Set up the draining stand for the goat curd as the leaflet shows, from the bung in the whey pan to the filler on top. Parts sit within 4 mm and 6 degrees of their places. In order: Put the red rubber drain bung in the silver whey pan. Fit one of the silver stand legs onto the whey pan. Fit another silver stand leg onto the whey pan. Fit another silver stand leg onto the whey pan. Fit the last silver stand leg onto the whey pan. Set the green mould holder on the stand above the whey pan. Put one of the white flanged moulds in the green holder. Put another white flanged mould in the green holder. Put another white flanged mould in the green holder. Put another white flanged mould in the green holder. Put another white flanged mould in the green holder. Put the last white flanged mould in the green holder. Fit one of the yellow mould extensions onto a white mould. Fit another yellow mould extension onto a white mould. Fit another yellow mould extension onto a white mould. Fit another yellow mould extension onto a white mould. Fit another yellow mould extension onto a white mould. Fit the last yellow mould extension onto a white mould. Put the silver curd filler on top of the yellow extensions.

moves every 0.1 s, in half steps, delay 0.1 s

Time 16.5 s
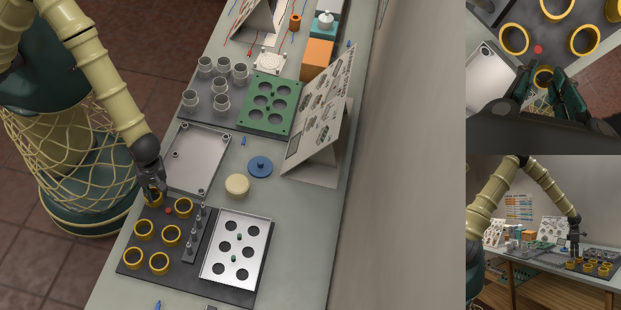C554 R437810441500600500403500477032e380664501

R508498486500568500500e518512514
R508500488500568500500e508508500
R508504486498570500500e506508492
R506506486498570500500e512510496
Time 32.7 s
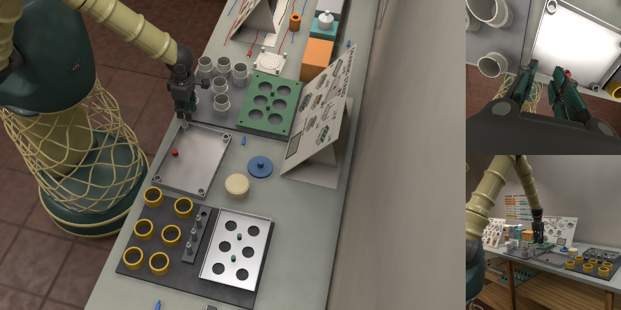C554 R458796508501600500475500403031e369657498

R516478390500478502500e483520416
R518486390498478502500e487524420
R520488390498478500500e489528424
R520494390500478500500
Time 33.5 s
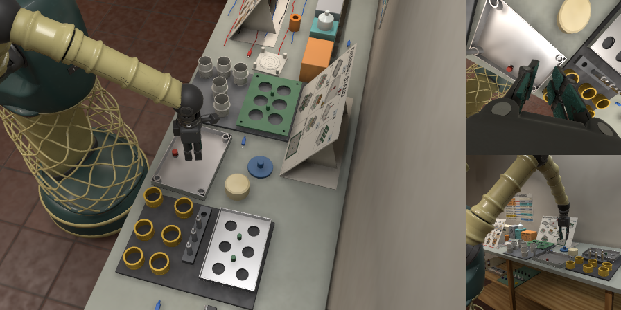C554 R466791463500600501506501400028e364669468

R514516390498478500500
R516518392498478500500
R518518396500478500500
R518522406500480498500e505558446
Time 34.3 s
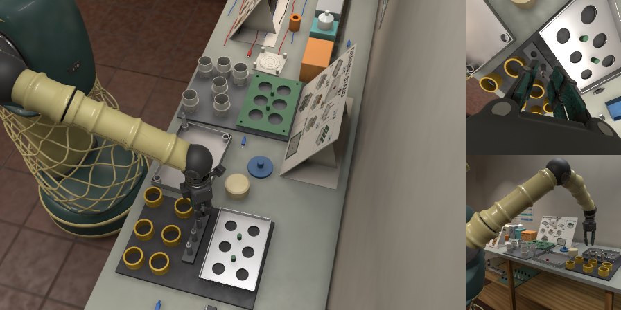C554 R472800422500600501534501406028e366690445

R500506502498500500500
hold
hold
R502500502
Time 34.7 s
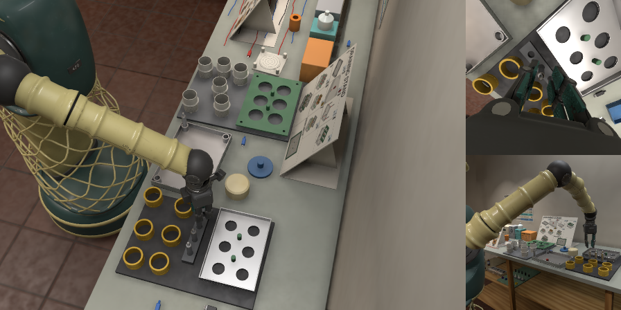C554 R472803421500600500535500406028e367692445

hold
hold
R502498504
hold
hold
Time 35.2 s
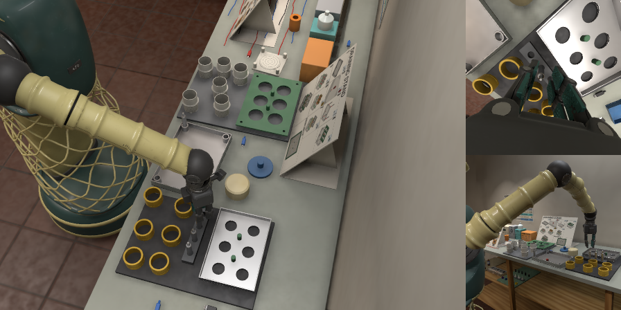C554 R473803421500600500535500406028e368692445

R500500500
hold
R500510500
R498528502
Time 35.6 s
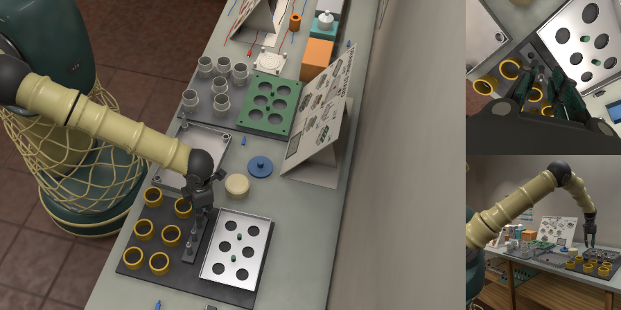C554 R473803421500600500535500406028e368692445

R498542502
R500546500
R500536500
R500524502
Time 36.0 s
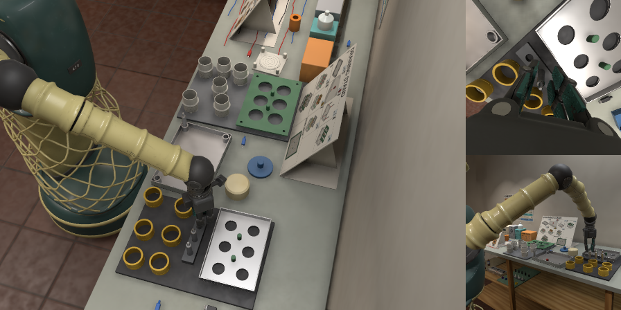C554 R473812421500600500535500406028e370695444

R500510502
hold
hold
R498500500500500500472
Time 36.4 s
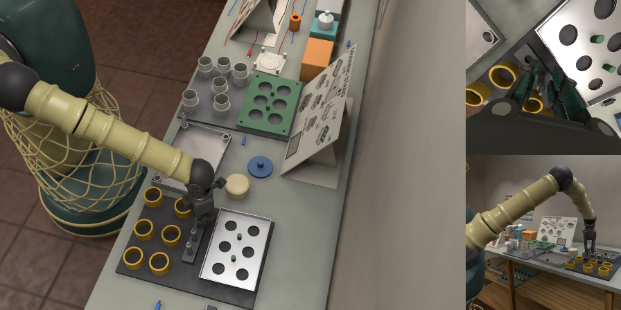C554 R473814422500600500535500406028e371696444

hold
hold
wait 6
R498498500
hold
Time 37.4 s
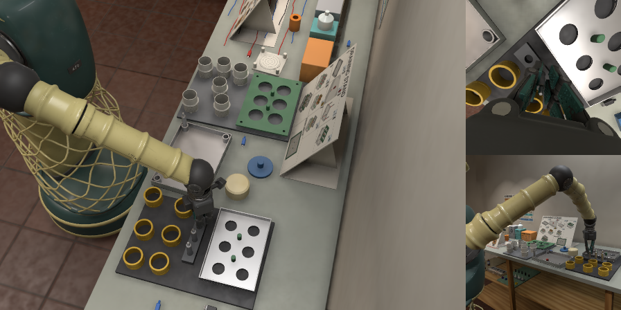C554 R473815422500600500535500406015e371696444

hold
hold
R500474500
R500448504
R504440528500506500500
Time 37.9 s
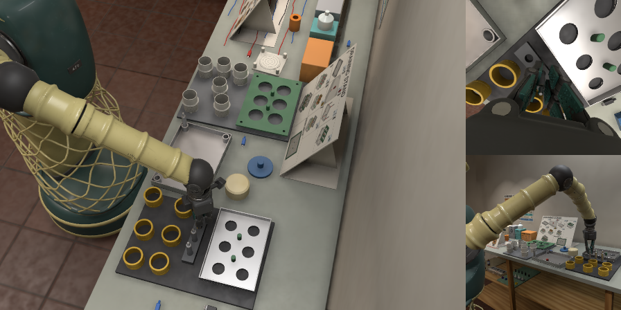C554 R472813421500600500535500406015e370695444

R511452558500512500500e503466532
R521466584500518502500e515464546
R524476600500524502500e525464554
R526482606500526500500
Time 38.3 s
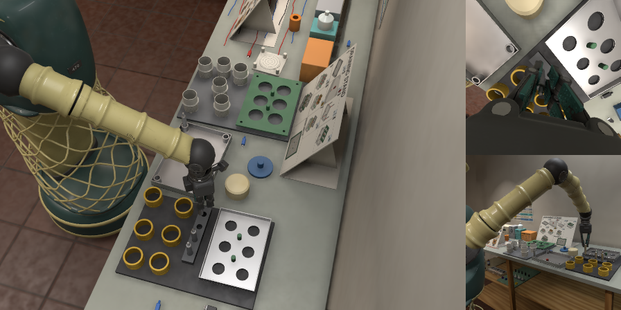C554 R475802432500600500527500404015e370688451

R528486608500524500500
R530490608500524500500
R530494610500526500500
R528496612502526500500
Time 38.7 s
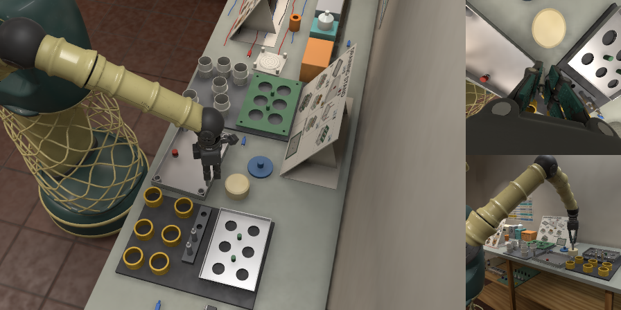C554 R480799455500600499508499400015e377680465

R528500612502526500500e533488567
R528504610500524500500e533492567
R528508608500524500500
R526508610502526500500
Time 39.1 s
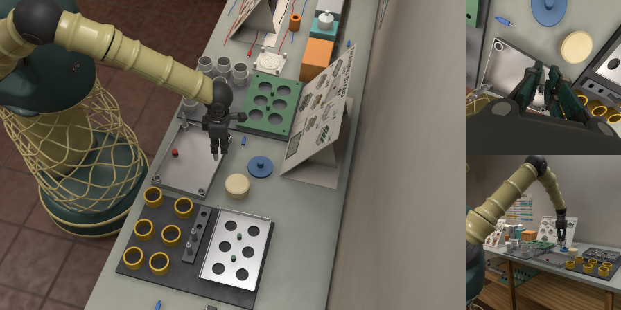C554 R486800479500600499489499401015e385677481

R524512608502524500500
R521518592500520500500
R517526572500518500500
R511534544
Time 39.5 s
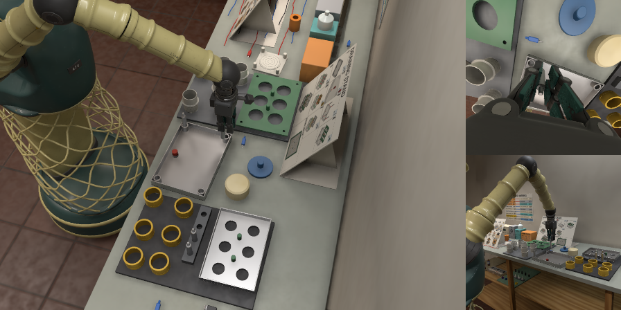C554 R491802501500600500471499404015e392677498

R504536516500504498500
R500524502
hold
hold
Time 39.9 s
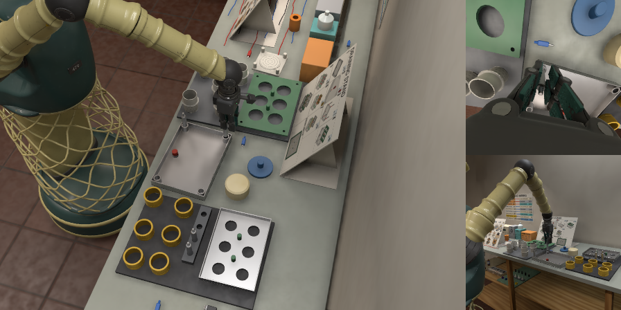C554 R492809507500600500466500406015e396680502

hold
R500502500
R502504500
R502508500
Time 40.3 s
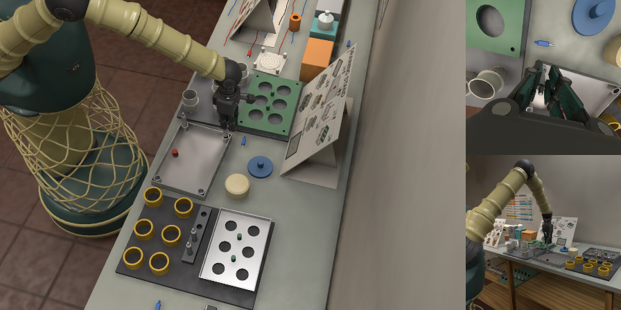C554 R492809507500600500467500406015e396679502

R500514500
R500522500
R500526500
R498526500
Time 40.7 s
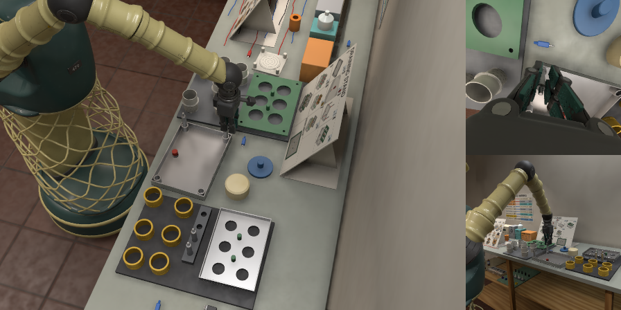C554 R493812507500600500466500406015e397681502

R498524500
R498516502
R500508500
R500502500
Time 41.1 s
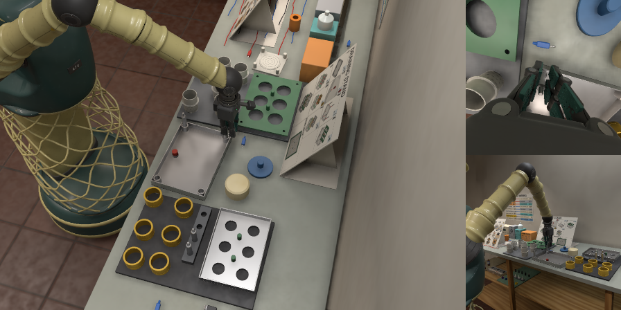C554 R493817507500600500466500406015e399683502

R500496500
R500494500500500500500
hold
hold
R500494500500500500514
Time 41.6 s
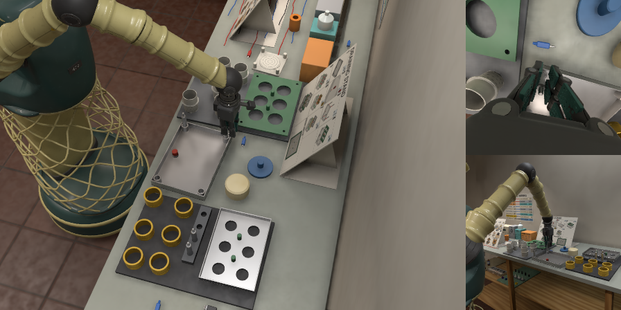C554 R493817507500600500466500406015e399683502

R500494500500500500512
hold
R498500502
hold
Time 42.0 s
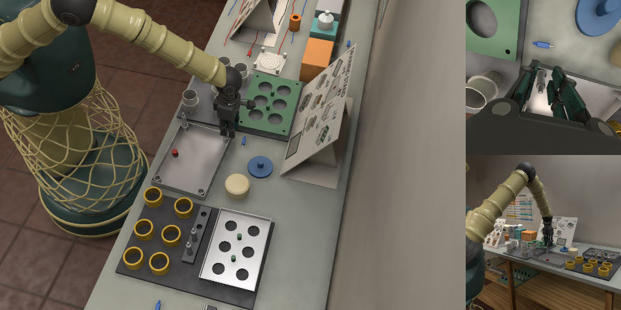C554 R493816507500600500466500406027e399683502

hold
hold
R498472500
R498442494e476472490
R492426474500494500500
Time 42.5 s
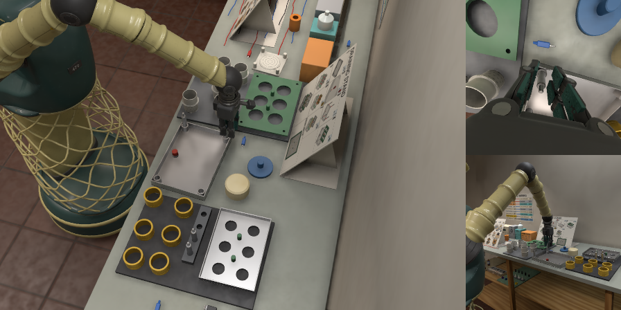C554 R493814507500600500466500406027e398682502

R483430450500488500504
R479442424500484502500
R477454408500482502500
R474466398500480500497
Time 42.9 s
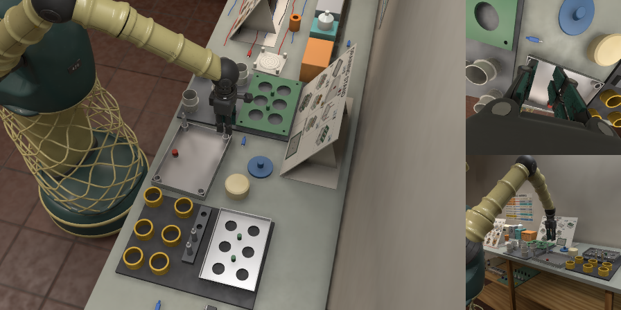C554 R489798495500600500475500403031e387674491

R472474396500478500500
R474482394500478500500
R476486394500478500500e463514425
R474488394500478502500e463516427
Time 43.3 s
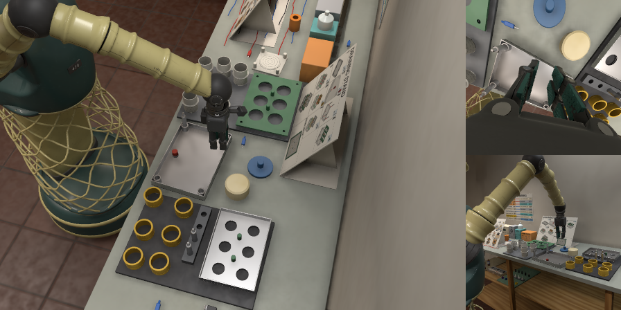C554 R484793472501600500491500400028e379675475

R472488394498478500500e463516433
R472492392498476500500
R472500390500476500500
R474504388500478500500
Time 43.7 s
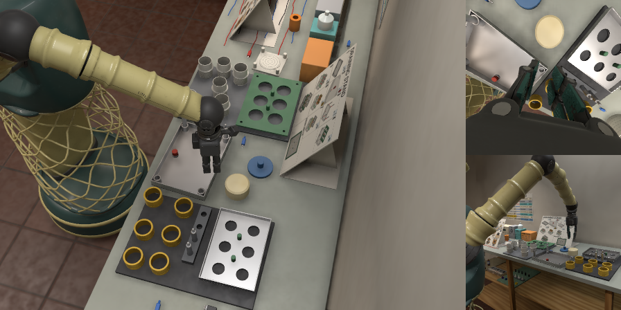C554 R479791452500600500507500400028e373678464

R474508390498478500500
R474512394498478500500
R474516398498480500500
R477524408500482500500e481540448
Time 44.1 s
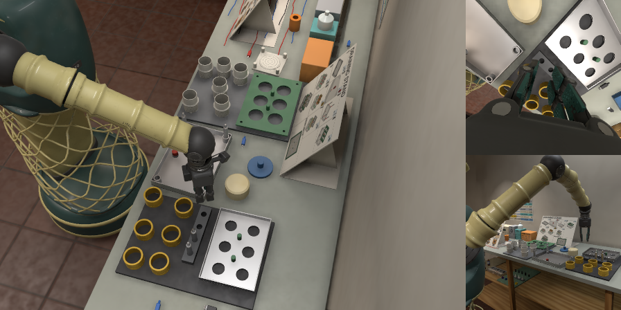C554 R473793425500600500525500403028e365687448

R481532422500484500500e487542454
R489540454498490500500e498532472
R498540484498496500500
R500524502
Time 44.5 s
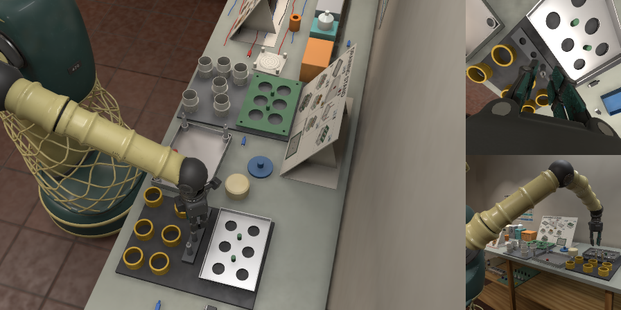C554 R470800411500600500535500406028e364693441

R500506502
hold
hold
R502520502
